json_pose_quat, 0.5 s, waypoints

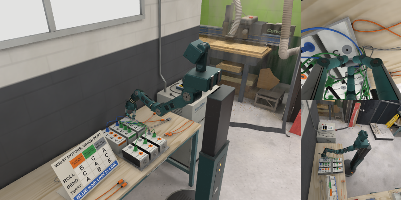R 651 -11 161, 0 0 -100, -79 -62 0, 17, tips 0 -16 151, 12 7 150, -17 10 152. Base. Camera -559 1183 1252, 56 -67 -48, -78 -63 -2
{"arm": {"position": [0.651, -0.011, 0.161], "rotation": [0.000, 0.900, -0.436, -0.001], "gripper": 0.017, "thumb": [0.000, -0.016, 0.151], "index": [0.012, 0.007, 0.150], "middle": [-0.017, 0.010, 0.152]}, "base": [0.000, 0.000, 0.000]}

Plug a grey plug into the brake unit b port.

{"arm": {"position": [0.646, -0.025, 0.163], "rotation": [0.001, 0.900, -0.437, -0.002], "gripper": 0.002, "thumb": [0.000, -0.014, 0.149], "index": [0.011, 0.006, 0.149], "middle": [-0.010, 0.006, 0.149]}}
